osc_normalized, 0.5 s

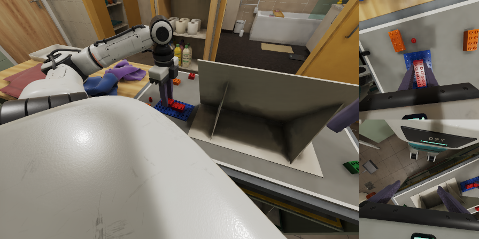R 304 -32 317, 0 0 -100, 1 100 0, 128. L 324 445 46, 0 0 -100, 87 48 0, 30. Base. Head 54 49. Camera 115 64 416, 38 54 -75, 81 -58 0

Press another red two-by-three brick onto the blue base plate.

[0.000, 0.000, 0.000, 0.000, 0.000, 0.000, -1.00, 0.008, -0.027, -0.019, 0.003, 0.000, 0.019, 1.00, 0.000, 0.000, 0.000, 0.000, 0.000]
